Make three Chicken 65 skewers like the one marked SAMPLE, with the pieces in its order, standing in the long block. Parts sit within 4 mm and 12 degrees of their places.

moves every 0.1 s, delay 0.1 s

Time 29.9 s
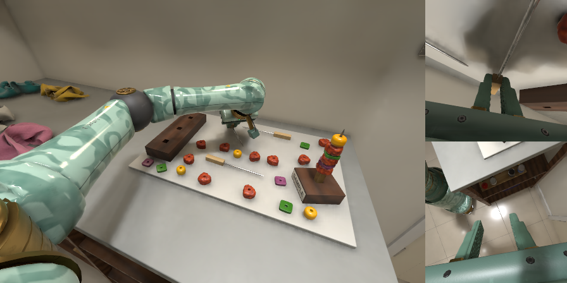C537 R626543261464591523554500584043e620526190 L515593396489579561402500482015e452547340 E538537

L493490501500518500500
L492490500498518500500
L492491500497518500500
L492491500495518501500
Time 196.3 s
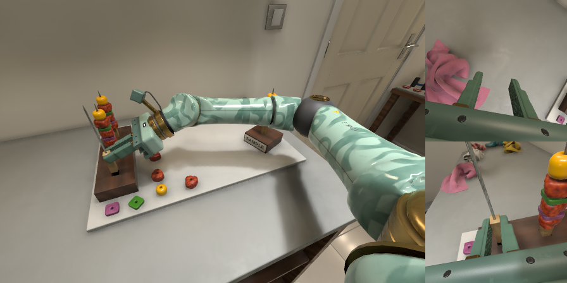C539 R437576327414537465463500593015e556555339 L361543275472591532574500567044e376534198 E463539

R499503498
R499504498
R499504499
R499504499
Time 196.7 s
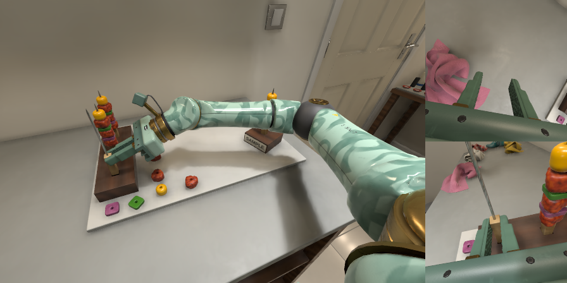C539 R437578327414536465463500593015e556557338 L361543275472591531574500567044e376534198 E463539

R500504499
hold
hold
hold
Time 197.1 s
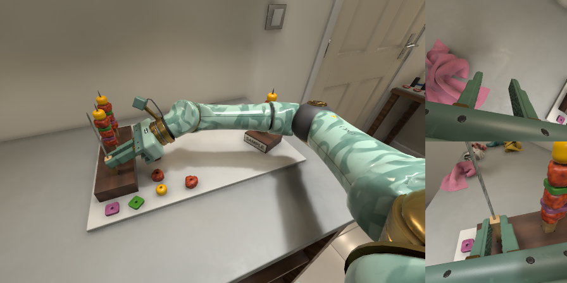C539 R436580327414536465463500593015e556558338 L361543275472591531574500567044e376534198 E463539

R501504500
R501509500
R501510500
R500509500
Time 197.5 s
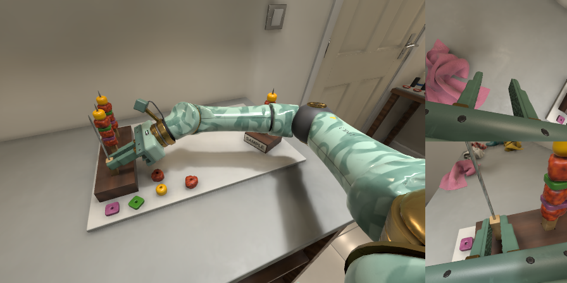C539 R436582327414536465463500593015e556559338 L361543275472591531574500567044e376534198 E463539

R500507499
R500504499500500500519
hold
R501500500
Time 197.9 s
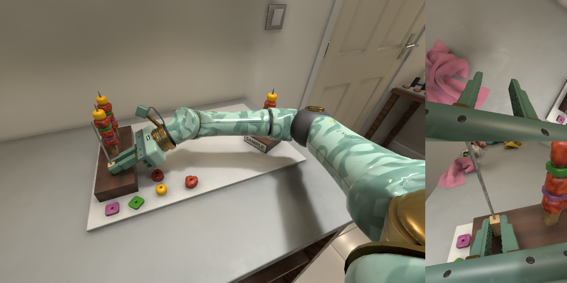C539 R436585326414536465463500593019e556561338 L361543275472591531574500567044e376534198 E463539

hold
hold
hold
R504498504501500496500
R508497509503500492500
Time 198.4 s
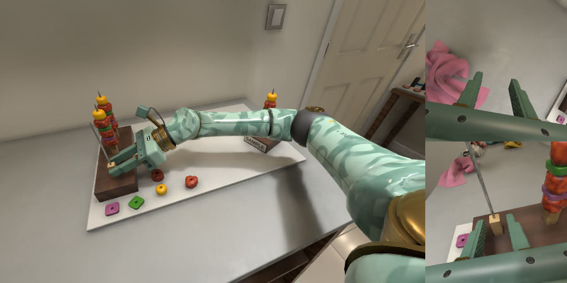C539 R437585327414537465462500593034e556561338 L361543275472591531574500567044e376534198 E463539

R511496514505500488500
R513496516506500485510
R514496517507500483500
R515497518507500483500
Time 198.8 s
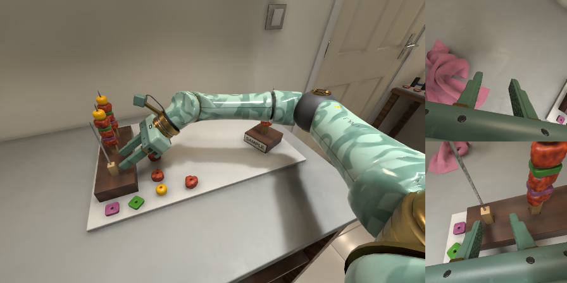C539 R442584333423555469463500593044e556551339 L361543275472591531574500567044e376534198 E463539

R515497518507500484500
R514498517506500484500
R514499517506500483500
R515499518507500483500
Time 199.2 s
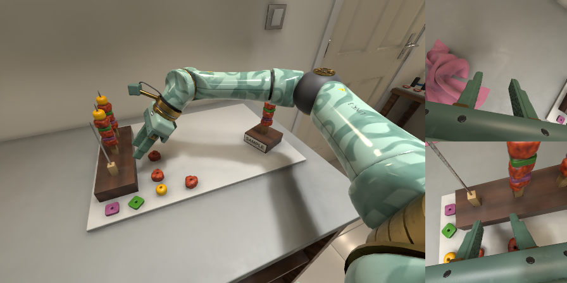C539 R448583341439575475463501593044e553541340 L361543275472591531574500567044e376534198 E463539

R514501516507500485500
R512503514506500487500
R508505509504500489500
R504505505503500493500
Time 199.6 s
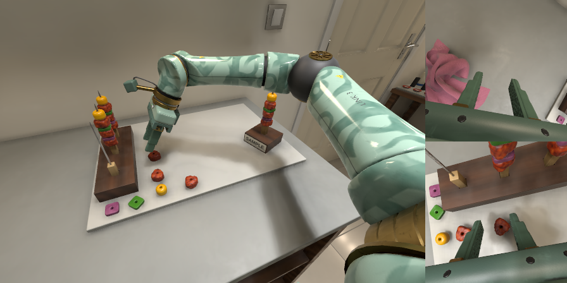C539 R453584348456588483463500593044e548533339 L361543275472591531574500567044e376534198 E463539

R502503502502500496500
hold
R500500499
hold
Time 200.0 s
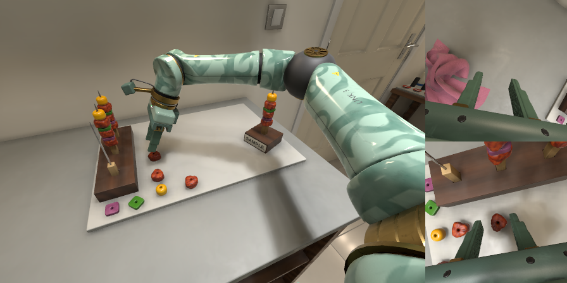C539 R454586349461591484463500593044e545531339 L361543275472591531574500567044e376534198 E463539

R500501499
R500506499e499500500
R500512499e500503500
R501516499e500507501
R501518499
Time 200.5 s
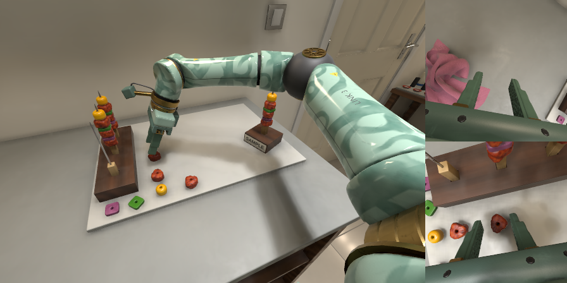C539 R454589349461591484463500593044e545532339 L360544275472591531574500567044e376535198 E463539

R501516500
R500513500
R500509500
R500504499
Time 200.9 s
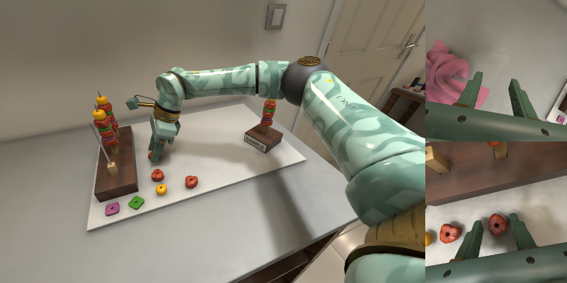C539 R454596349461591484463500593044e545536339 L361544275472591531574500567044e376535198 E463539

R501501499
R501500500
hold
R500500499500500500481
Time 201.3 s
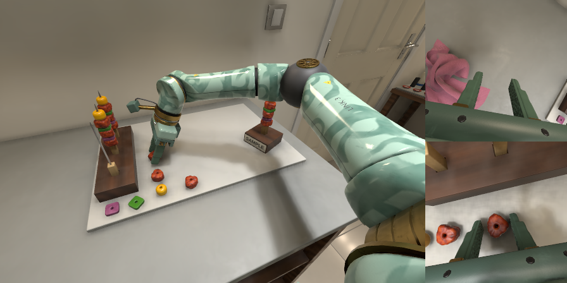C539 R454597349461591484463500593044e545536340 L361543275472591531574500567044e376535198 E463539

R500499499
hold
hold
hold
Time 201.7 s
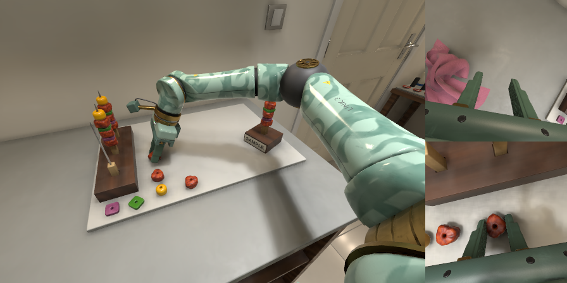C539 R454597349461591484463500593029e545536339 L361544275472591531574500567044e376535198 E463539

R500493499500502500495
R499486497500505500500
R498478493500509501500
R496471490500512501500
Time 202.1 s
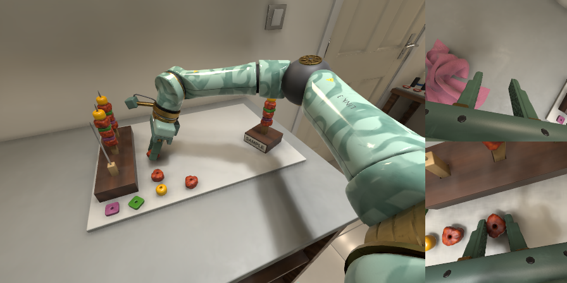C539 R454593348460591486468500595029e545535339 L361544275472591531574500567044e376535198 E463539

R494466486500514500500
R492464483499515499500
R491463481499516500500
R491463481500516500500
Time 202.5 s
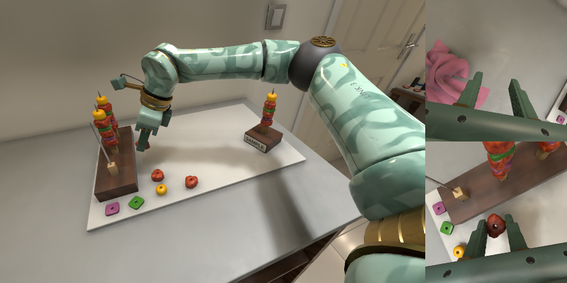C539 R451579342458591495490500599029e546527338 L361544275472591531574500567044e376535198 E463539

R491464481500516500500
R491464479500516500500e489473490
R491464479500516500500e488471488
R491465480500516500500
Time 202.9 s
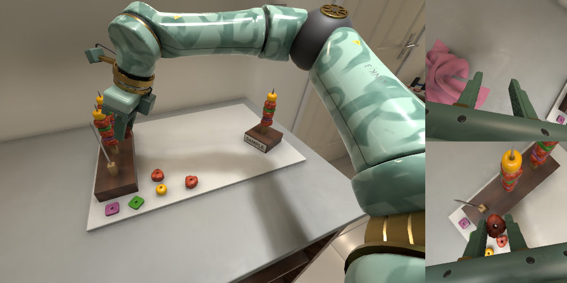C539 R447563334458591506515500599029e543516335 L361543275472591531574500567044e376534198 E463539

R492468481500515500500
R493472483500513500500
R494478487500510500500
R496485491500506500500
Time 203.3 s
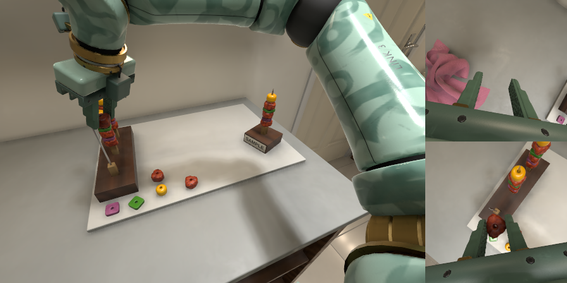C539 R443550326461591516536500593029e537505329 L360544275472591531574500567044e376535198 E463539

R499492496
hold
hold
R500500499
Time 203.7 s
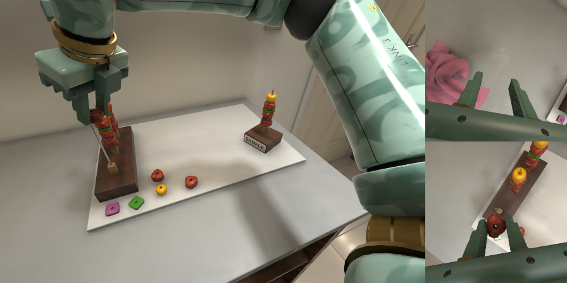C539 R442547325461591517539500592029e535503327 L360544275472591531574500567044e376535198 E463539

R499500500
R492500504500501500500
R486501508
R485503507
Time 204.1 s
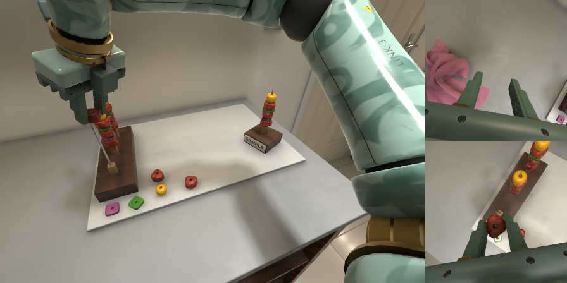C539 R440548326461591517540500592029e533503327 L360544275472591531574500567044e376535198 E463539

R490505505
R496506503
R499506501
R500508500
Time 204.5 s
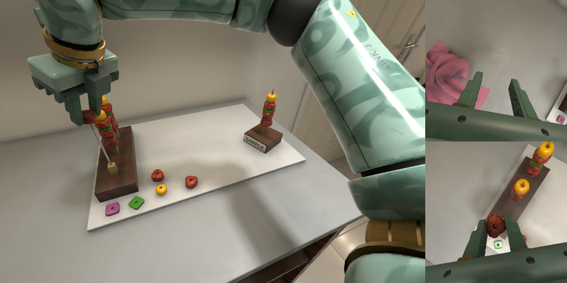C539 R436550328461591517540500592029e529505327 L360544275472591531574500567044e376535198 E463539

R500511499
R501520499
R501530500
R500540500
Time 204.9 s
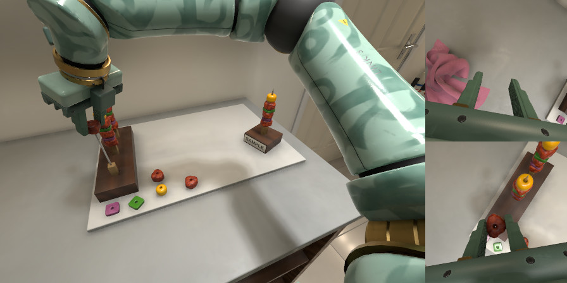C539 R436557328461591517540500592029e529507328 L360544275472591532574500567044e376535198 E463539

R500548500
R501544500
R501534499
R501521499
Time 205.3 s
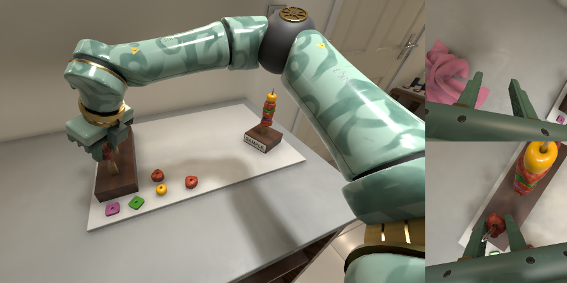C539 R436576328461591517540500592029e528516332 L360544275472591531574500567044e376535198 E463539

R501510499500500500515
R501503500
hold
hold
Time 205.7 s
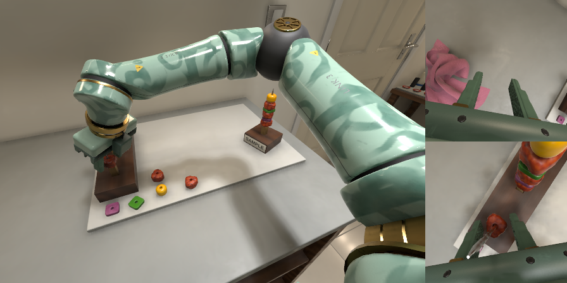C539 R436581328461591517540500592044e527520333 L360544275472591531574500567044e376535198 E463539

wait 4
R500499500
hold
hold
hold
R510491497 L511505504500501500494
R520482496500501500500 L523511509500503500500
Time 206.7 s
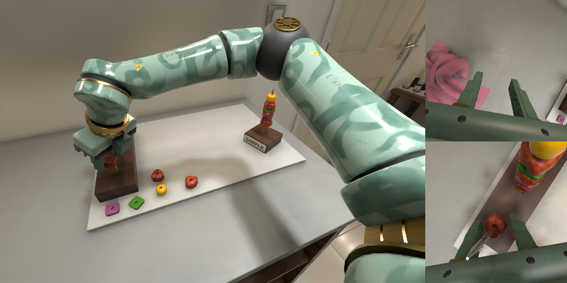C539 R436581328461591517540500592044e527520333 L361544275472591532574500567044e376535198 E463539

R529474502500502500500e528483500 L534515513500504500500
R534471511500503500500e535484500 L540518516500505500500
R534472522500503500500e538488500 L543521518500506500500
R531475531499503500500 L543521518500506500500
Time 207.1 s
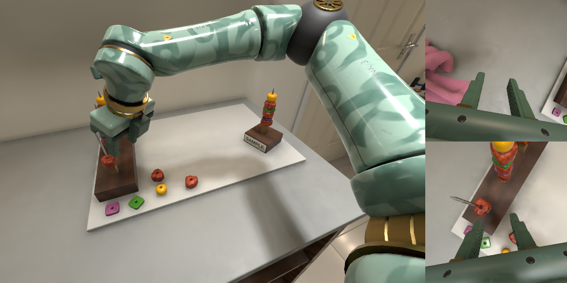C539 R449569331461590519543500590044e539513333 L376551281474590533579500562038e376537201 E463539

R528478536499503499500 L543521517500505500500
R526480538500503499500 L542521517500505499500
R525480539 L542521517500506499500
R526481539500503500500 L541521517500506500500
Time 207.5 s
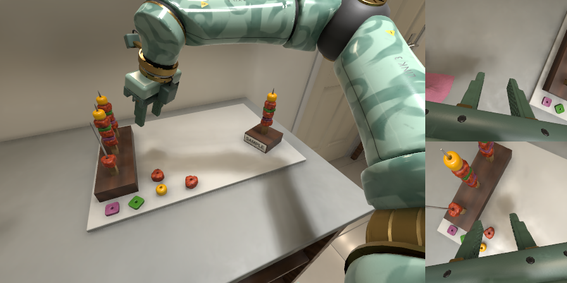C539 R461560347462591519547500588044e553512333 L395561289477591535583500555038e378540210 E463539

R526481539500503500500 L542521517500505500500e510512528
R526481539501503500500 L542521517500505500500e512514529
R525480539501503500500 L542522518500506500500
R525480538500503500500 L541522517500506500500
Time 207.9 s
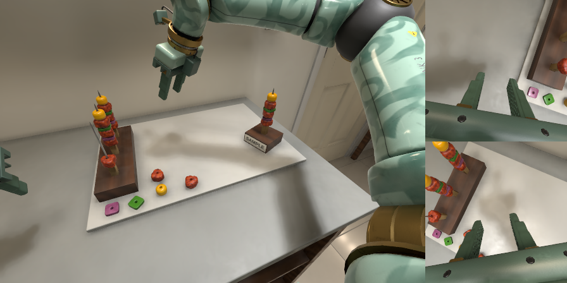C539 R472551364463590521550501587044e561512332 L413570297479591537587500548038e382545221 E463539

R523482535500503499500 L541523517500505500500
R520485530501503499500 L540523516500505499500
R515487523 L537522515500505499500
R510491516501501500500 L532520513501505500500
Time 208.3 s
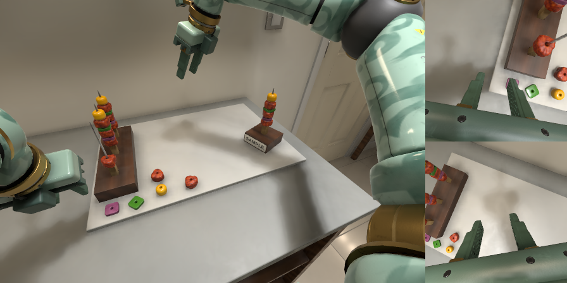C539 R481544379464591522553500585044e562511332 L431581304483591538591500541038e390550234 E463539

R505496508 L523517509501504500500
R502499502 L514513505e509514507
R500499499 L506507502e505510503
L502501500
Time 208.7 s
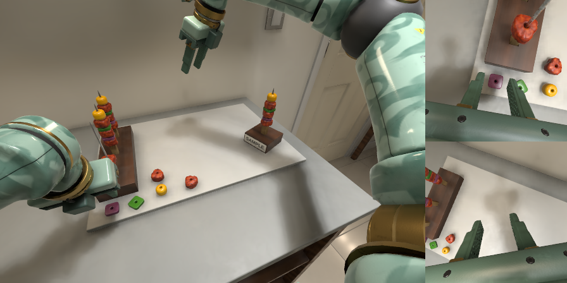C539 R483543382464591523554500584044e562511332 L440588308484591539593500537038e396556240 E463539

L500499499500501500500
hold
hold
hold
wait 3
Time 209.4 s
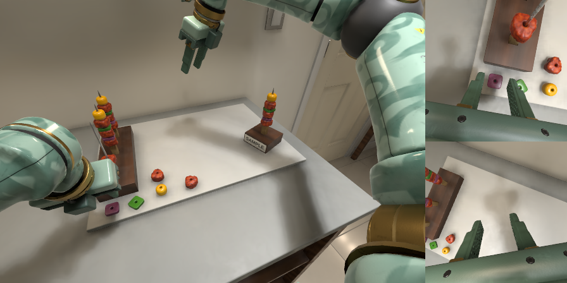C539 R483543382464591523554500584044e562511332 L440588308485591539593500537038e396557240 E463539

L499499499
hold
hold
hold
L502506500
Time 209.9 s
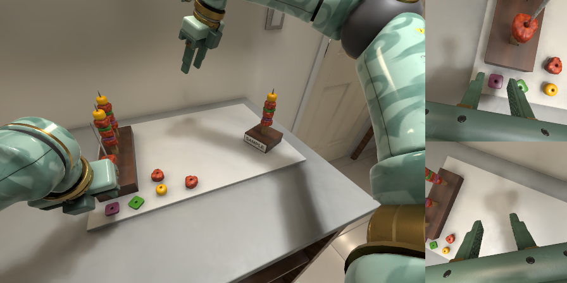C539 R483543382464591523554500584044e562511332 L439587308485591539593500537038e396557240 E463539

L503513500
L503517500
L502518500
L501516500
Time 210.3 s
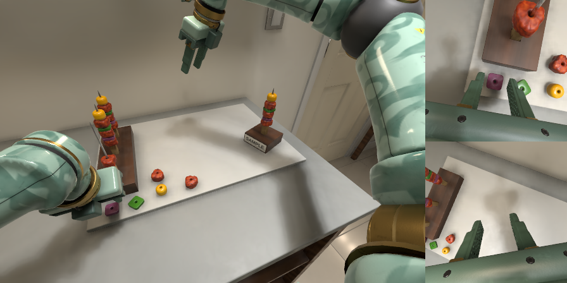C539 R483543382464591523554500584044e562511332 L440593308484591539593500537038e397560240 E463539

L501513500
L501509500500499500500
L500505499
L500501499
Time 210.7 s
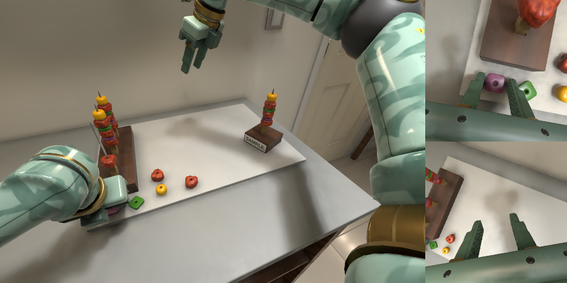C539 R483543382464591523554500584044e562511332 L441599308484591539593500537038e398565239 E463539

hold
L500500500500500500486
hold
hold
hold
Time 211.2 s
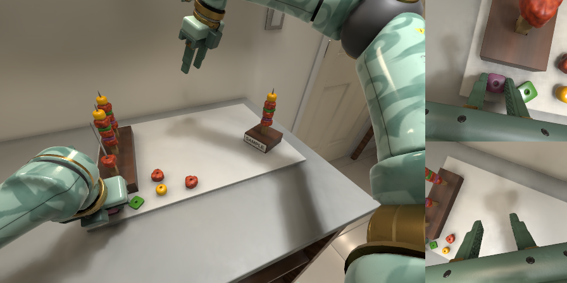C539 R483543382464591523554500584044e562511332 L440599308484591539593500537028e397565239 E463539

L500498499
L500493500500500500495
L500485501
L501476503
L500467505
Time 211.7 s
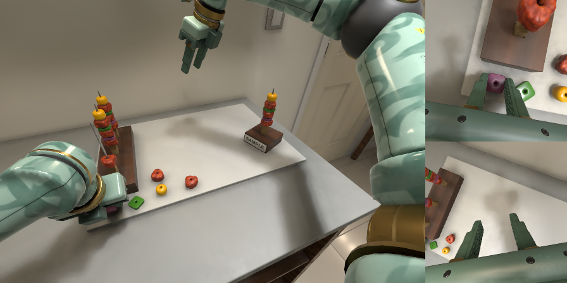C539 R483543382464591523554500584044e562511332 L440596309484591539593500537027e397563240 E463539

L500461508e502474509
L500458510e505473510
L499456511
L500457511
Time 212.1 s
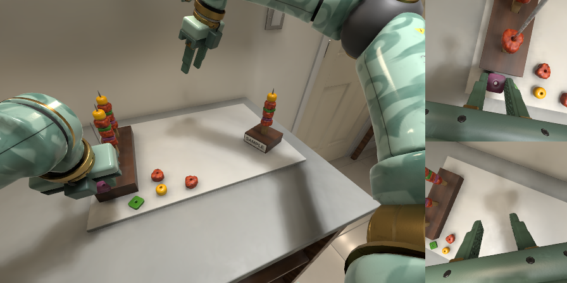C539 R483543382464591523554500584044e562511332 L440580312484591539593500537027e398551244 E463539

L500457511501501500500
L499457512
L499460511
L500465509
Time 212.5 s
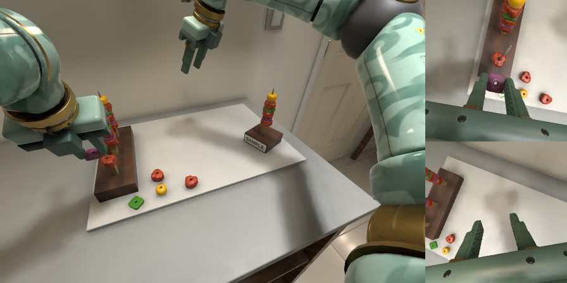C539 R483543382464591523554500584044e562511332 L439561318485591539593500537027e402537247 E463539

L500473507
L499482505
L499490502
hold
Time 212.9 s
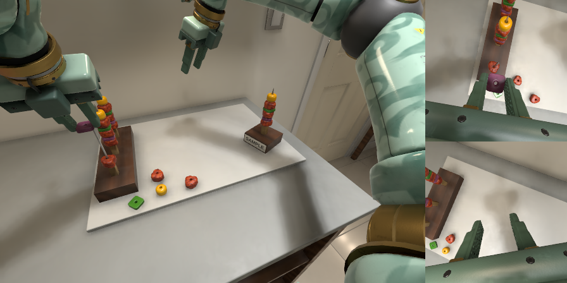C539 R483543382464591523554500584044e562511332 L439549321485591539593500537027e405529249 E463539

hold
hold
L496500511
L492501520
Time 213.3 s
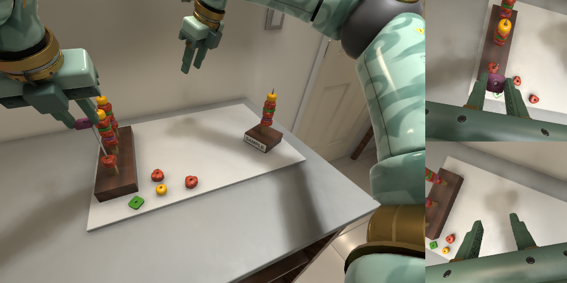C539 R483543382464591523554500584044e562511332 L439548322485590540593500537027e406528249 E463539

L493504518e510511510
L495505511
L497506505
L500506501
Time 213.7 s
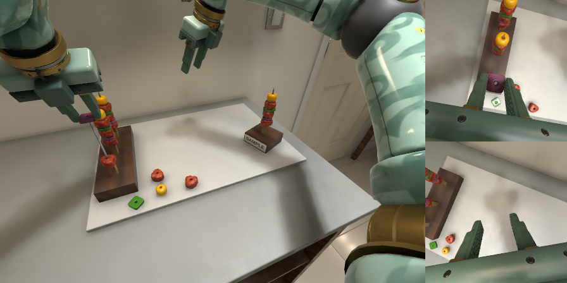C539 R483543382464591523554500584044e562511331 L436550329485591539593500537027e410532252 E463539

L501508499
L500511499
L500517500
L500524500
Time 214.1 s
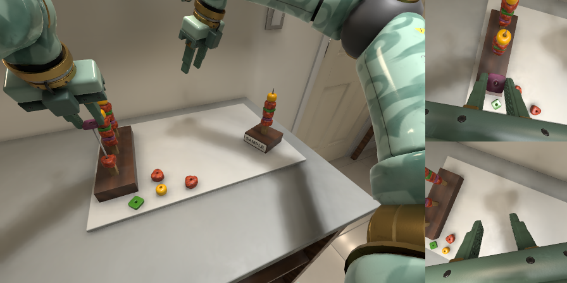C539 R483542382464591523554500584044e562510332 L436555329484591540593500537027e409535252 E463539

L500533500
L500538499
L500535499
L500528500
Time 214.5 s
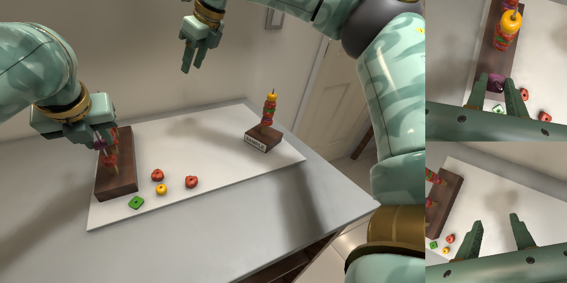C539 R483543382464591523554500584044e562510332 L436570329484591539593500537027e407544252 E463539

L500517500
L501508499500500500517
hold
L500500499
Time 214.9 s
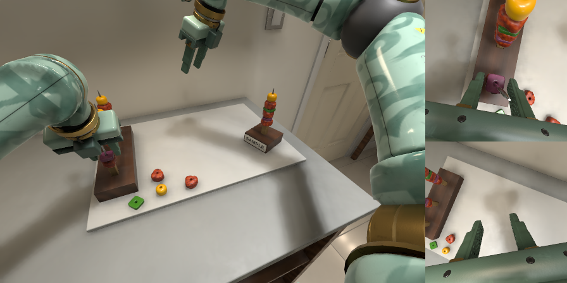C539 R483542382464591523554500584044e562510332 L436576329484591540593500537045e407550251 E463539

hold
hold
hold
L506491490
L514483483
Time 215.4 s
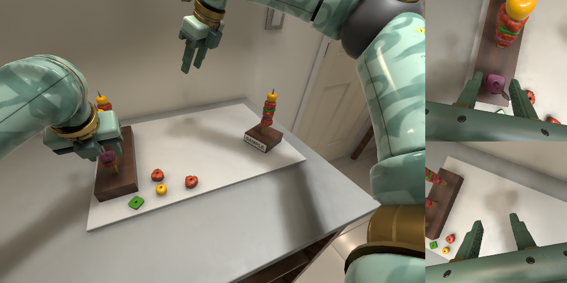C539 R483543382464591523554500584044e562511332 L436576329484591539593500537044e406551251 E463539

L528483487
L540490497
L544503510
L539517520e535509520
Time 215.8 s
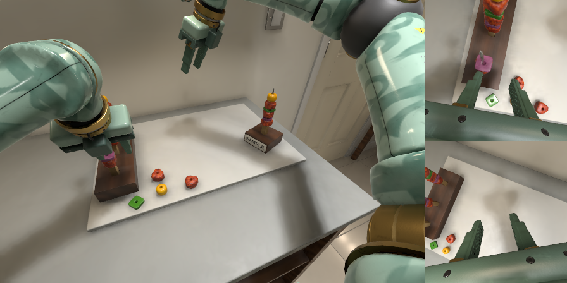C539 R483542382464591523554500584044e562511332 L447571325484590540593500537044e409544253 E463539

L529528518500499500500e530520515
L519533512
L510529506
L503520502
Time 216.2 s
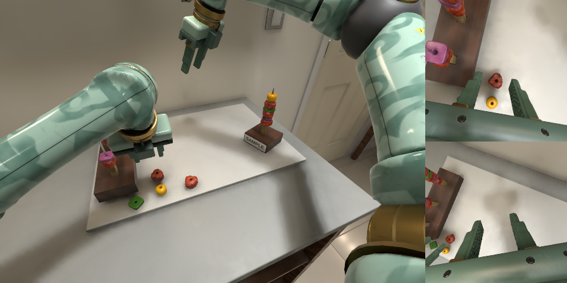C539 R483543382464591523554500584044e562511331 L460581332484591539593501538044e422550260 E463539

L501511500
hold
hold
hold
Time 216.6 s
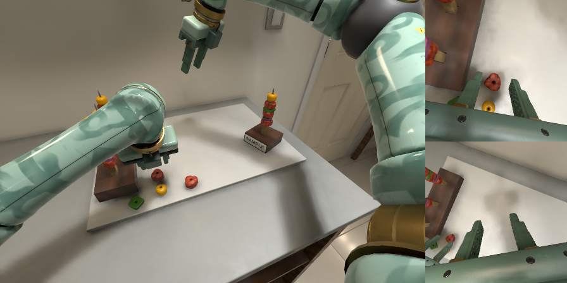C539 R483543382464591523554500584044e562511332 L461587332484591539593500538044e422554260 E463539

L500506499
L500512498
L500516498
L500517498
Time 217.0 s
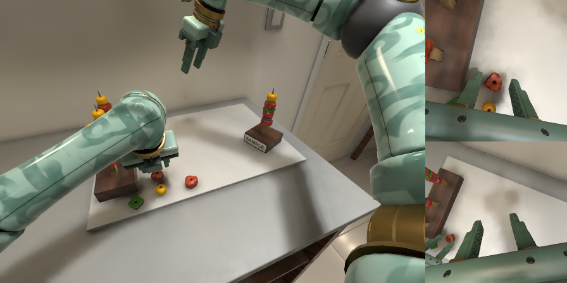C539 R483543382464591523554500584044e562511332 L461591332484591539593500537044e422556259 E463539

L501516499
L500513499
L500509499
L500504500
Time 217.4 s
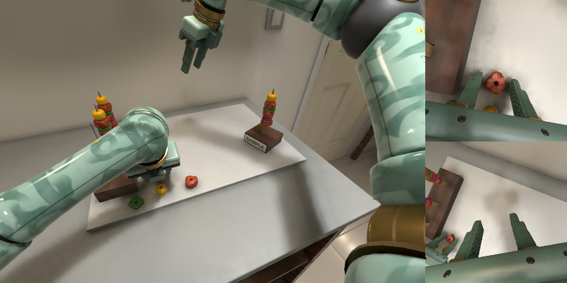C539 R483543382464591523554500584044e562511332 L462598332484591539593500537044e422560258 E463539

L500501500
hold
L500499499500500500480
hold
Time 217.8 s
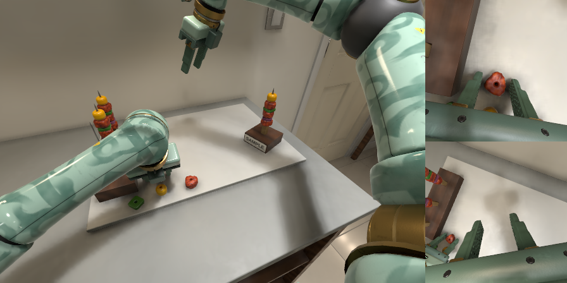C539 R483543382464591523554500584044e562511332 L462598332484591539593500537044e422561258 E463539

hold
hold
hold
L500492499
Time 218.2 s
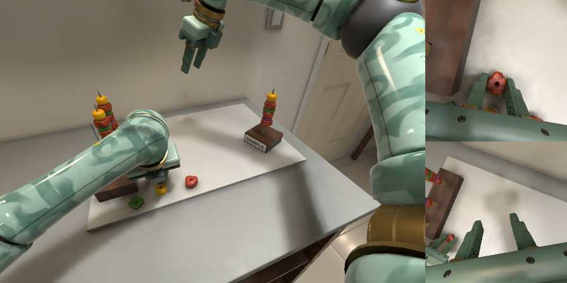C539 R483543382464591523554500584044e562511332 L462598332484591539593500537029e422561258 E463539

L499484498
L495473497
L492465496
L489458494
